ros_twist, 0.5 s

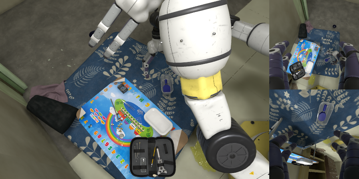R 850 -290 351, -18 44 -88, -88 -48 -5, 167, tips 29 -98 235, 29 94 235, -29 94 235, -29 -94 235. L 946 -46 974, 57 -7 -82, -15 -99 -2, 202, tips 29 117 235, 29 -117 235, -29 -117 235, -29 117 235. Camera 683 406 1454, 23 -41 -88, -94 -33 -9

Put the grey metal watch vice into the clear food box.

right_twist: {linear: {x: 0.121, y: 0.106, z: 0.161}, angular: {x: -0.37, y: -0.30, z: 0.38}}
right_gripper: {position: 0.132}
right_thumb: {thumb_x: 0.000, thumb_y: 0.029, thumb_z: 0.000}
right_index: {index_x: 0.000, index_y: -0.037, index_z: 0.000}
right_middle: {middle_x: 0.000, middle_y: -0.041, middle_z: 0.000}
right_ring: {ring_x: 0.000, ring_y: 0.038, ring_z: 0.000}
left_twist: {linear: {x: 0.000, y: 0.000, z: 0.000}, angular: {x: 0.00, y: 0.00, z: 0.00}}
left_gripper: {position: 0.202}
left_thumb: {thumb_x: 0.000, thumb_y: 0.000, thumb_z: 0.000}
left_index: {index_x: 0.000, index_y: 0.000, index_z: 0.000}
left_middle: {middle_x: 0.000, middle_y: 0.000, middle_z: 0.000}
left_ring: {ring_x: 0.000, ring_y: 0.000, ring_z: 0.000}
